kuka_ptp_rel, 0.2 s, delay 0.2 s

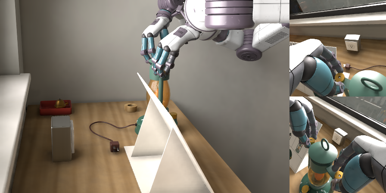R joints 32 54 1 112 81 -82 -2, 593 -368 260, -13 24 -96, 86 51 1, 20, tips 21 38 153, 34 75 155, 9 80 155. L joints 105 3 -97 105 55 -107 150, 598 -210 259, 19 -20 -96, -70 -71 0, 19, tips 21 -38 154, 34 -80 155, 9 -76 155. Torso joints 524. Base. Camera 823 1136 598, -11 -95 -30, -99 11 3

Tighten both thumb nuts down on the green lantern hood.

R: PTP_REL {A1 -3.20, A2 0.27, A3 1.61, A4 4.11, A5 -7.24, A6 2.48, A7 12.08}
R: GRIP(1.1)
R: SET_thumb({thumb_x -0.6, thumb_y -5.0, thumb_z 0.7})
R: SET_index({index_x 0.4, index_y 1.4, index_z 0.0})
L: PTP_REL {A1 1.48, A2 4.43, A3 -1.64, A4 4.47, A5 -3.92, A6 9.64, A7 -11.16}
L: GRIP(0.6)
L: SET_index({index_x -0.1, index_y 1.3, index_z -0.4})
